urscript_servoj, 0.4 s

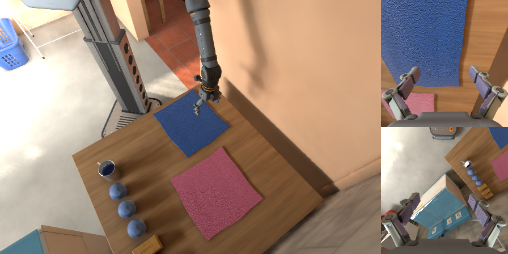R joints 110 -23 3 8 -111 25, 606 28 1371, 0 0 -100, 0 100 0, 106. L joints -49 73 72 100 -38 15, 206 616 833, 5 -5 -100, -74 66 -7, 106. Torso joints 869. Camera 805 692 1701, -48 -13 -87, -19 98 -5
servoj([1.9166, -0.3997, 0.0510, 0.1420, -1.9392, 0.4292]) # right
rq_move(0) # right
servoj([-0.8469, 1.2686, 1.2531, 1.7503, -0.6625, 0.2696]) # left
rq_move(0) # left
set_torso([0.869])

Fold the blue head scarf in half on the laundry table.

servoj([1.9201, -0.4004, 0.0464, 0.1432, -1.9375, 0.4298]) # right
servoj([-0.6917, 1.1291, 1.1192, 1.6450, -0.7551, 0.1677]) # left
rq_move(96) # left
